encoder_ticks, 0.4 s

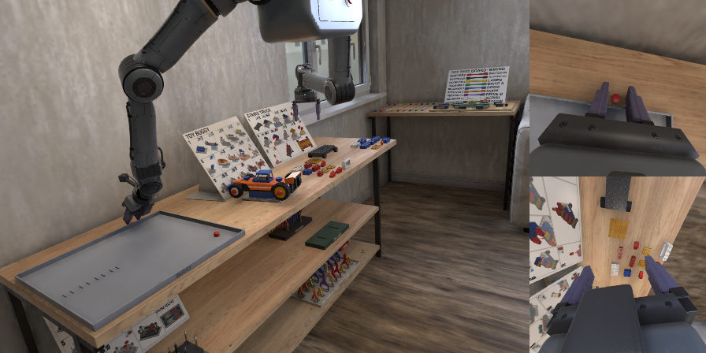R joints 2 8 34 99 18 -106 18, 359 -524 984, 0 0 -100, -94 -34 0, 94. L joints 49 33 -121 54 13 -23 -68, 571 334 789, 71 0 -71, 1 -100 0, 32. Torso joints 614. Base. Camera -574 986 1250, 60 -74 -29, -79 -60 -11
2073,2135,2436,3180,2257,837,2251,94,2606,2419,667,2657,2202,1791,1271,32,614,0,0,2048

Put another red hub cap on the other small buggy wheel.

2074,2135,2436,3180,2257,837,2251,94,2590,2402,672,2618,2210,1803,1280,32,614,0,0,2048
